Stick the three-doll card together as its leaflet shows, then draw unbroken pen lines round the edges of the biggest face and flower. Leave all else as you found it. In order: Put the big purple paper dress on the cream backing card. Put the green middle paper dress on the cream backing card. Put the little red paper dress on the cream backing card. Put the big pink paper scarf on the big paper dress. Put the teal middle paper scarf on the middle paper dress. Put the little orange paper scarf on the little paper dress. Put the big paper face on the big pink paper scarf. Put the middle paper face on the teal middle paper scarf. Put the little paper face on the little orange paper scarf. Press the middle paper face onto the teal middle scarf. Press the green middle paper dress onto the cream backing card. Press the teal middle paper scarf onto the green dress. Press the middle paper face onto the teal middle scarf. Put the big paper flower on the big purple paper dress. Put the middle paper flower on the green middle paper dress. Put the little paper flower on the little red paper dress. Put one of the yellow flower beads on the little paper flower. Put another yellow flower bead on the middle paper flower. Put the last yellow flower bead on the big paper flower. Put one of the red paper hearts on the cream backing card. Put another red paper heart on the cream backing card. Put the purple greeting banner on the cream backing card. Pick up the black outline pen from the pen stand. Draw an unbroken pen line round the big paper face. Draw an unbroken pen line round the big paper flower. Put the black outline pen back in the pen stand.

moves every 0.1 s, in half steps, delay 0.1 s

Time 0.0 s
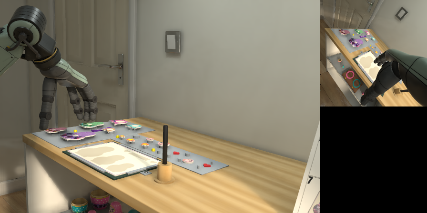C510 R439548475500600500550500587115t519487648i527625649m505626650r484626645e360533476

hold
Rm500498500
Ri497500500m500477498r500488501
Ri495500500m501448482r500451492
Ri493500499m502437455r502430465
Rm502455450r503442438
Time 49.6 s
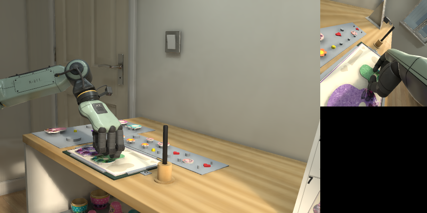C510 R464579492500600500565500424004t522539629i524574631m508552589r486549580e357536498

Rt500491500i499508499
R500498500t500490501i499510500
Rt500489500i499510500
Rt500491501i499508500
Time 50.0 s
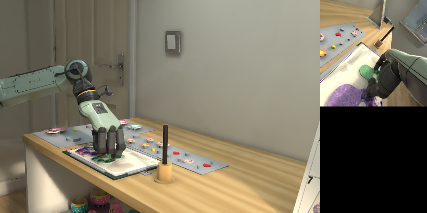C510 R464579492500600500565500424022t522528629i523585630m508552589r486549580e357536498

Rt500495500
hold
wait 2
R502502501
R505502503
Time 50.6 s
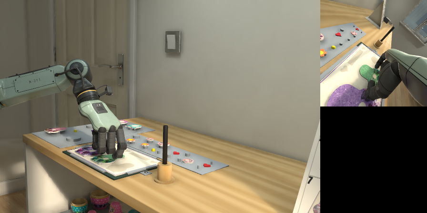C510 R464579492500600500565500424029t522523629i522590630m508552589r486549580e357536498

R506500505
R507500508
R507500508
R508498506
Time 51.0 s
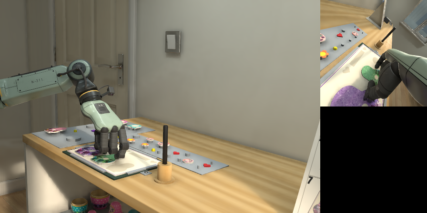C510 R465579494500600500565500424029t522523629i522590630m508552589r486549580e359535499

R506500505
R506502505500502500500
R505504504
R503504504
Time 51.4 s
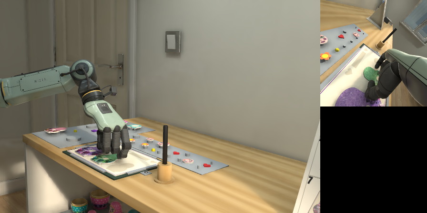C510 R467579495500600500565500424029t522523629i522590630m508552589r486549580e360534499

R500506500
hold
R499504497
hold
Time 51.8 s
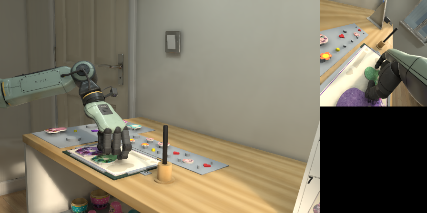C510 R467580495500600500565500424029t522523629i522590630m508552589r486549580e360534499

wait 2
Rt500503500i500497500
Rt500504500i500495500
hold
Rt500504499i501495500
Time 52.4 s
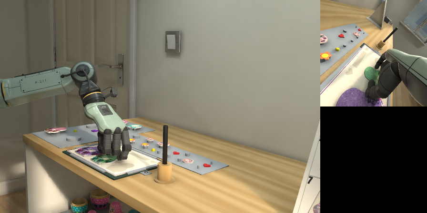C510 R467580495500600500565500424024t522526629i522586630m508552589r486549580e360534499

Rt500500499i500499500
Rt500502499i500497499m500500499r500500499
Rt500504499i501495498m500500496r500500496
Rt500506499i501494498
Rm500500496r500500496
Ri501493498m500500496r500500497
